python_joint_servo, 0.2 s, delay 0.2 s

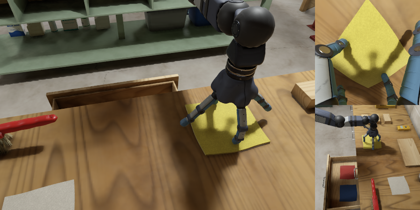R joints 23 59 43 1 -102 -1, 527 -225 900, 0 0 -100, 92 -40 -1, 119, tips 0 -68 147, 115 0 129, 0 66 147, -111 0 133. Torso joints 669. Base. Camera 755 -596 1355, -58 40 -71, 57 82 -1
arm.servo_j([0.404, 1.022, 0.759, 0.013, -1.786, -0.009])
arm.gripper.move(0.119)
arm.move_thumb(0.000, -0.068, 0.147)
arm.move_index(0.115, 0.000, 0.129)
arm.move_middle(0.000, 0.066, 0.147)
arm.move_ring(-0.111, 0.000, 0.133)
torso.move(0.669)
base.move(0.000, 0.000, 0.000)

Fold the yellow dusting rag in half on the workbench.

arm.servo_j([0.404, 1.021, 0.751, 0.013, -1.777, -0.010])
arm.gripper.move(0.117)
arm.move_thumb(0.000, -0.065, 0.147)
arm.move_index(0.114, 0.000, 0.129)
arm.move_middle(0.000, 0.065, 0.147)
arm.move_ring(-0.114, 0.000, 0.129)
